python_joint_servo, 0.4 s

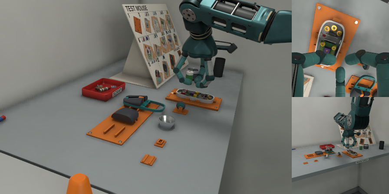R joints 50 11 88 -42 -97 -96, 254 -330 60, -3 -2 -100, 77 64 -4, 20, tips 0 -18 137, 16 9 137, -16 9 137. Torso joints 814. Base. Camera 633 317 307, -31 -87 -38, -95 30 8
arm.servo_j([0.872, 0.195, 1.540, -0.742, -1.697, -1.677])
arm.gripper.move(0.020)
arm.move_thumb(0.000, -0.018, 0.137)
arm.move_index(0.016, 0.009, 0.137)
arm.move_middle(-0.016, 0.009, 0.137)
torso.move(0.814)
base.move(0.000, 0.000, 0.000)

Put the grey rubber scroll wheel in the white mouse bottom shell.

arm.servo_j([0.781, 0.142, 1.613, -0.744, -1.610, -1.811])
arm.move_thumb(0.000, -0.017, 0.136)
